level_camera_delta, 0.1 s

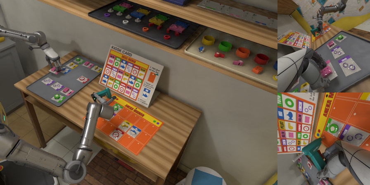R -174 977 999, -61 -3 79, 32 90 28, 29, tips 13 20 137, 26 70 137, 8 60 127, -13 61 125. L -527 990 1281, 0 100 0, -88 0 47, 42, tips 14 -22 134, 25 -80 136, 6 -80 135, -11 -43 68. Base. Camera 1063, 6 68 74, 100 -9 0

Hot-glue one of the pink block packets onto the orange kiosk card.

R500499500500500500485t508543488i498487496m498489494r502487493 L500491500500500500485t501487497i500508498m501507498r500500498
